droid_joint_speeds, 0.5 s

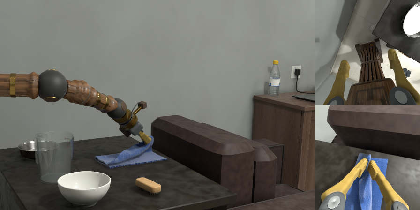R joints 98 68 54 57 -90 -20 -134, 581 -701 804, 68 -32 -66, -61 -74 -28, 3. L joints 142 -12 43 84 -21 -61 52, 426 -58 951, 0 0 -100, 0 -100 0, 100. Torso joints 283. Camera -1024 -1191 1253, 95 26 -19, 27 -96 2

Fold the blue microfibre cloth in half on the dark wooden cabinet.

[-0.30, -0.08, -0.02, -0.22, 0.15, 0.38, 0.17, 0.75, 0.00, 0.00, 0.00, 0.00, 0.00, 0.00, 0.00, 0.00, 0.000]
